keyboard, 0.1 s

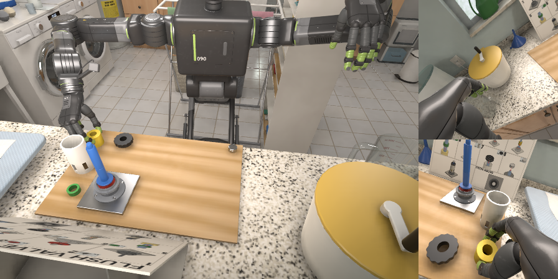R -353 512 559, 37 93 -8, -21 0 -98, 36, tips 15 21 124, 24 71 125, 6 72 125, -10 40 63, -21 39 57. L 325 248 573, 0 100 0, 3 0 100, 96, tips 15 12 123, 21 -106 124, 4 -106 125, -13 -107 122, -28 -104 102. Camera 555, 1 68 73, 100 -1 0

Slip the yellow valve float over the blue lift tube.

R> r5 x15 thumb 0 1 0 little 1 0 -1
